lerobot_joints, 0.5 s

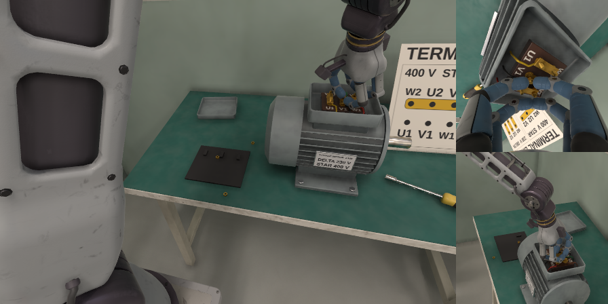R joints 37 20 102 10 37 -77, 817 -343 233, 35 -13 -93, 79 58 21, 5, tips 19 -11 131, 18 10 131, -18 7 130, -18 -6 130. Torso joints 305. Base. Camera 275 -214 535, 70 23 -68, 25 -96 -7
{"j1.pos": 36.5, "j2.pos": 19.6, "j3.pos": 102.3, "j4.pos": 9.6, "j5.pos": 37.4, "j6.pos": -77.5, "grip.pos": 4, "thumb_x.pos": 18.6, "thumb_y.pos": -11.5, "thumb_z.pos": 130.6, "index_x.pos": 18.4, "index_y.pos": 9.5, "index_z.pos": 130.5, "middle_x.pos": -18.4, "middle_y.pos": 6.6, "middle_z.pos": 129.6, "ring_x.pos": -18.4, "ring_y.pos": -6.2, "ring_z.pos": 129.8, "t1.pos": 305.2, "forward.pos": 0.0, "left.pos": 0.0, "turn_left.pos": 0.0}

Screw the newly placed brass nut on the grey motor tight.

{"j1.pos": 33.4, "j2.pos": 18.9, "j3.pos": 103.5, "j4.pos": -5.4, "j5.pos": 36.2, "j6.pos": -43.1, "grip.pos": 0, "thumb_x.pos": 18.6, "thumb_y.pos": -9.2, "thumb_z.pos": 129.5, "index_x.pos": 18.4, "index_y.pos": 5.7, "index_z.pos": 128.4, "middle_x.pos": -18.4, "middle_y.pos": 4.4, "middle_z.pos": 128.5, "ring_x.pos": -18.4, "ring_y.pos": -4.1, "ring_z.pos": 128.7, "t1.pos": 305.2, "forward.pos": 0.1, "left.pos": 0.0, "turn_left.pos": 0.0}
